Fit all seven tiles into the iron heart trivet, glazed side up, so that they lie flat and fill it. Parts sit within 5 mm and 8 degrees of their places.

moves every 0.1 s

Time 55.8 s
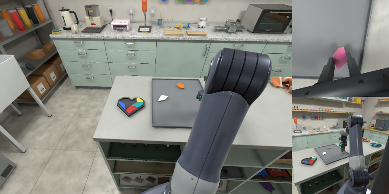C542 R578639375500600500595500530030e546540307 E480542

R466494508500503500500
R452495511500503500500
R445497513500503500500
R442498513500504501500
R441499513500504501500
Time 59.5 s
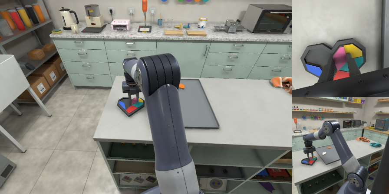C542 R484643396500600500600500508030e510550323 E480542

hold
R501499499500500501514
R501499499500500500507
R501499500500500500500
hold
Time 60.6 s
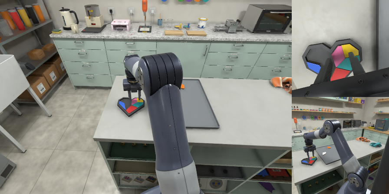C542 R487639397500600500599500511045e511549322 E480542

R532490516502490501500
R545492522504486501504
R552494526505484501500
R553496527505484501505
R555499528505483501500
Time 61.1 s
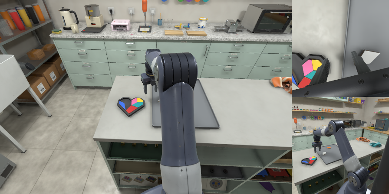C542 R511636410496600507593501537054e521550325 E480542

R554500528504483501503
R554499528504484502500
R555500528504484502500
R555501528504483502500
R554504528504483503500
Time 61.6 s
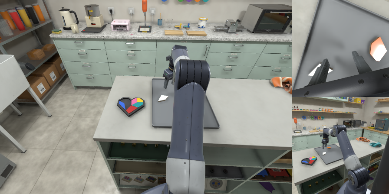C542 R540636426489599512577501564057e535560336 E480542

R553507528504484503500
R549509525504485503500
R536508518503489502500
R522506510502493501500
R511503505
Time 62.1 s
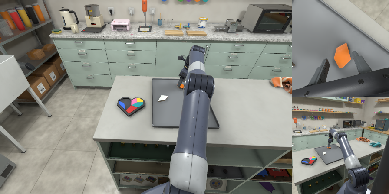C542 R560641437482598513562501579057e548579346 E480542

R503500501
hold
hold
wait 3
R499498499
hold
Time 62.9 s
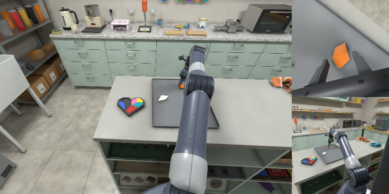C542 R560641437482598513562501579057e549580347 E480542

hold
hold
R499506499
R499512498
R499512499
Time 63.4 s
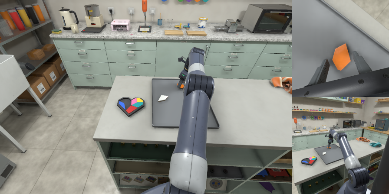C542 R559644437482598513562501579057e549580347 E480542

R500508499
R500504499
hold
hold
R500499499500500500473
hold
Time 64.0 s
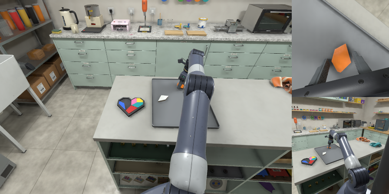C542 R559646437482598513562501579052e549580347 E480542

hold
hold
hold
hold
R500496498
R500491498
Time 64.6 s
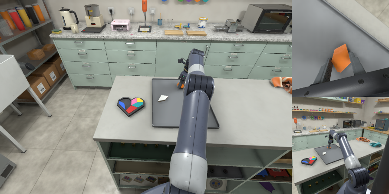C542 R559645437482598513562501579042e549580347 E480542

R500486499
R500482499
R500485499
R500491499
hold
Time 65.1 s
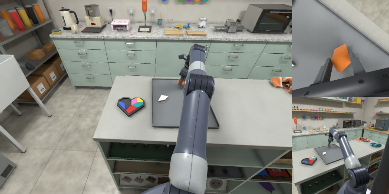C542 R559639437482598513562501579042e549580347 E480542

hold
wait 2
R492497496501504500500
R482494492501511500500
R467492486500520500500
R455494481500527500500
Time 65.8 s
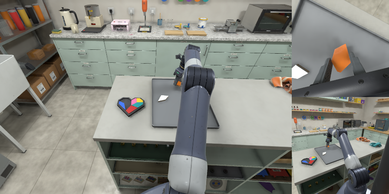C542 R549637433486597517577500563042e544570342 E480542

R447495477500532500500
R446496476500534500500
R445498476499534500500
R444499476499535500500
R444499476500535500500
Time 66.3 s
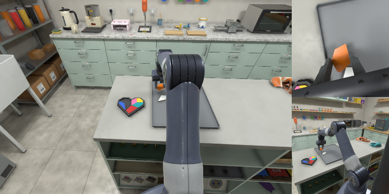C542 R520637420499598522600500505042e527552328 E480542

R445498477500534501500
R445498477500535501500
R445500477500535501500
R444501477500535500500
R446502478500534500500
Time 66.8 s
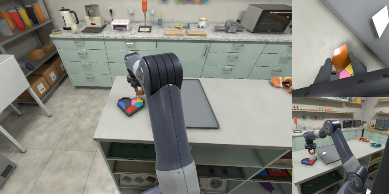C542 R490637408513597519583500444042e511550322 E480542

R447504478500533500500
R451506479500531501500
R464505484500524501500
R476503490500516501500
R490501495
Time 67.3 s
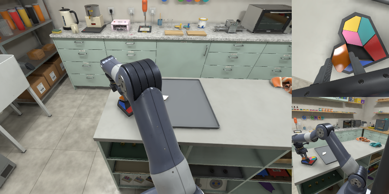C542 R470639399519598512552500415042e498554323 E480542

R498500498500502500500
hold
hold
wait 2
R502499499
hold
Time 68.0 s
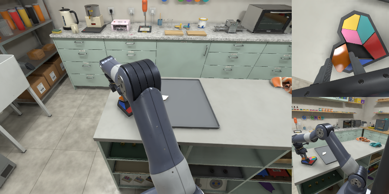C542 R470639399519597512551500414042e498555323 E480542

R502499500
hold
hold
hold
R501501499
R501504499
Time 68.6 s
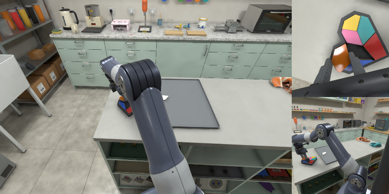C542 R470640399519597512552500414042e498555323 E480542

R501505499
R502504499
R502503498
R501501497
R501501498
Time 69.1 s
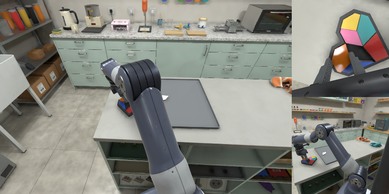C542 R471642399519597512551500414042e498555323 E480542

R501503499
R501504501
R500503502
hold
hold
hold
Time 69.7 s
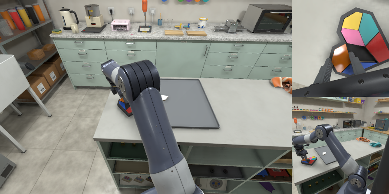C542 R470644399519597512551500414042e497556324 E480542

R501499499500500500515
R501499499500500500506
hold
hold
hold
hold
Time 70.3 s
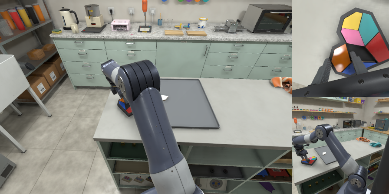C542 R470644399519597511551500414048e497556324 E480542

R501493499
R502488499500501500503
R509486500500501501500
R519487502499502502505
R535489504498504504500
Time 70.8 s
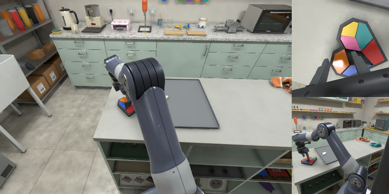C542 R476638400517598510549500413054e500554323 E480542

R549492505497506505503
R557493506497506506500
R560496506497506506500
R559500505498507506500
R558504505498507506500
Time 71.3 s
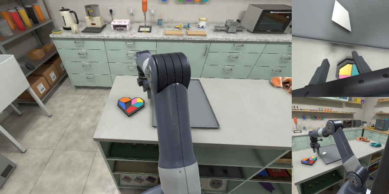C542 R506637404507600504538501408057e516550324 E480542

R555508506498506506500
R553511505498506505505
R540509504498505503500
R525505502499503502500
R512502501500501501497
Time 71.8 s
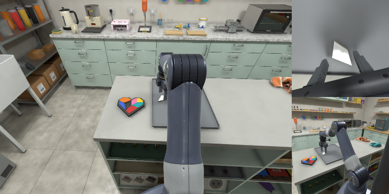C542 R527641406500600500531500405061e528552328 E480542

hold
hold
R500499499
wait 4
R499500499
hold
hold
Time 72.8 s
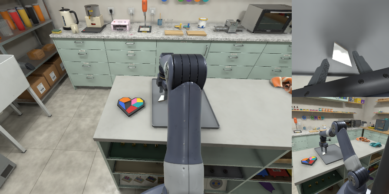C542 R527642406500600500531500405059e528552328 E480542

hold
R500504499
R500509500
R500510500
R500507499
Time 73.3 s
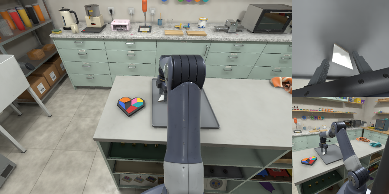C542 R527645407500600500531500405059e528553329 E480542

R500503499
hold
hold
R500499499500500500473
hold
hold
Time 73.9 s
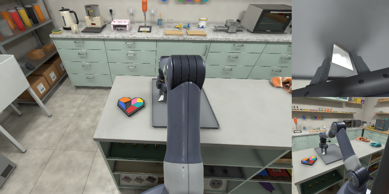C542 R527646407500600500531500405049e528553329 E480542

hold
hold
hold
R500498499
R500494499
R500489499
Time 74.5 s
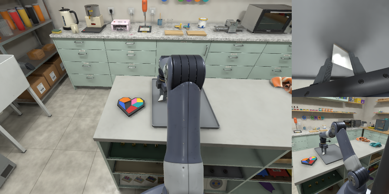C542 R527645406500600500531500405042e528553329 E480542

R501484499
R501483499
R500488499
hold
hold
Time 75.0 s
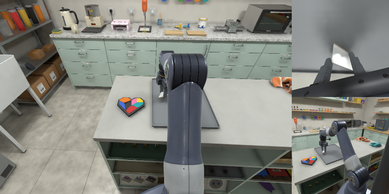C542 R527639406500600500531500405042e528551327 E480542

hold
R493497497500498500500
R483494494500494500500
R469493489500488500500
R458495486500484500500
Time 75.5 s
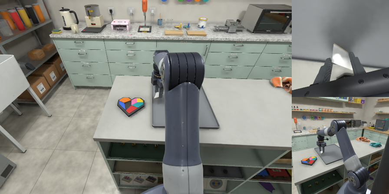C542 R518637403500600500542500409042e525550325 E480542

R449496484500481500500
R446497484500481501500
R445500483500480501500
R447502483500480501500
R449504483500481500500
